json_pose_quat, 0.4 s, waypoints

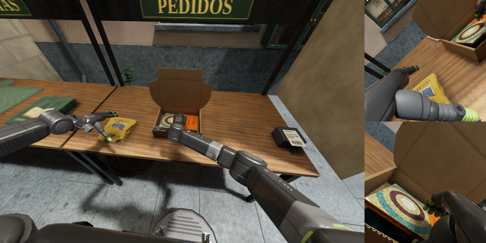R 589 99 897, 40 1 -92, 92 3 40, 60, tips 15 9 124, 21 85 126, 4 84 125, -13 85 121, -27 87 109. L 442 447 977, 14 -3 -99, -97 17 -14, 96, tips 80 10 105, 25 -136 106, 4 -143 111, -22 -144 99, -36 -119 90. Base. Camera 73 13 1464, 69 8 -72, 11 -99 0
{"right": {"position": [0.589, 0.099, 0.897], "rotation": [0.143, 0.681, 0.703, 0.146], "gripper": 0.060, "thumb": [0.015, 0.009, 0.124], "index": [0.021, 0.085, 0.126], "middle": [0.004, 0.084, 0.125], "ring": [-0.013, 0.085, 0.121], "little": [-0.027, 0.087, 0.109]}, "left": {"position": [0.442, 0.447, 0.977], "rotation": [0.044, -0.641, 0.764, -0.055], "gripper": 0.096, "thumb": [0.080, 0.010, 0.105], "index": [0.025, -0.136, 0.106], "middle": [0.004, -0.143, 0.111], "ring": [-0.022, -0.144, 0.099], "little": [-0.036, -0.119, 0.090]}, "base": [0.000, 0.000, 0.000]}

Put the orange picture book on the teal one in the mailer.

{"right": {"position": [0.589, 0.100, 0.886], "rotation": [0.101, 0.689, 0.711, 0.103], "gripper": 0.059, "thumb": [0.016, 0.011, 0.125]}, "left": {"position": [0.442, 0.447, 0.976], "index": [0.025, -0.137, 0.104], "ring": [-0.022, -0.145, 0.097]}}
